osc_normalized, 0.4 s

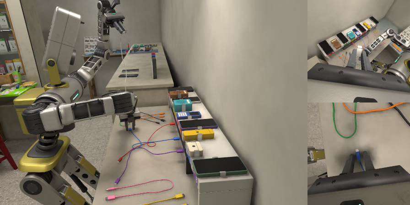R 319 179 15, -7 24 -97, 96 28 0, 27. L 316 330 534, 51 -57 -65, -75 -67 -1, 15. Base. Camera 472 -953 610, -1 93 -37, 100 -1 -6

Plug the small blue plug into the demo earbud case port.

[0.000, 0.000, 0.000, 0.000, 0.000, 0.000, 1.00, 0.000, 0.000, 0.000, 0.000, 0.000, 0.000, 1.00, 0.000, 0.000, 0.000]
